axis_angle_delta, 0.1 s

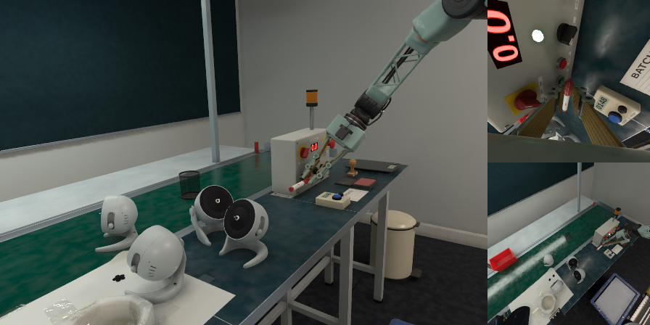R 1004 -433 81, 48 44 -76, -84 0 -54, 19. Base. Camera 453 666 441, 60 -76 -24, -79 -61 -5

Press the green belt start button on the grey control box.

position: 0.3 0.0 -0.1; rotation: -0.11 -0.89 -0.44 0.5; gripper: 0.0
base: 0.0 0.0 0.0
